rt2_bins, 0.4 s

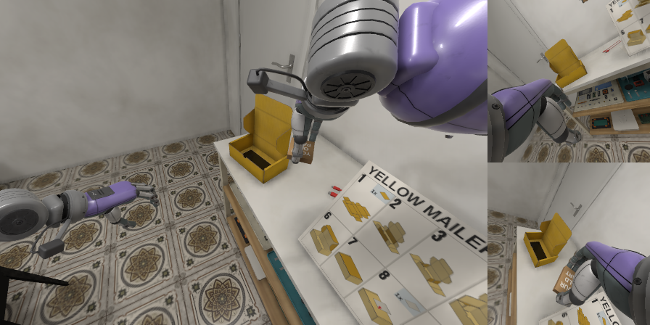R 480 -81 1091, 5 -1 -100, 98 -21 5, 53, tips 16 13 125, 21 81 125, 4 80 126, -13 80 122. L 427 293 891, 21 -15 -97, -79 55 -26, 56, tips 15 -12 125, 21 -82 125, 4 -83 126, -13 -82 122. Base. Camera 170 6 1314, 75 6 -66, 8 -100 0

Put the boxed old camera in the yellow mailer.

0 128 128 128 128 128 128 154 128 128 128 128 128 128 128 128 128 128 128 128 128 128 128 128 128 128 106 128 128 128 128 128 128 128 128 128 128 128 128 208 175 128
